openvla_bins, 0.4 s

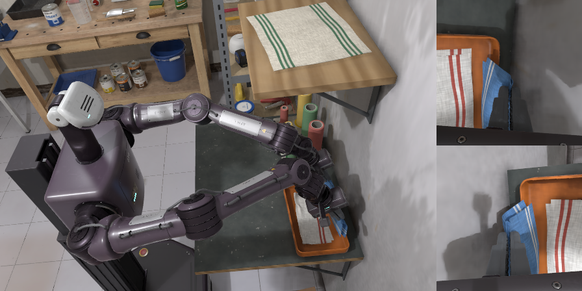R 380 220 1084, 60 53 60, -80 44 41, 3. L 374 111 1196, 60 53 60, 80 -43 -42, 2. Base. Camera 1114, -12 -68 -72

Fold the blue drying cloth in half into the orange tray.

128 129 129 128 128 128 0 127 127 129 128 128 128 0 128 128 128
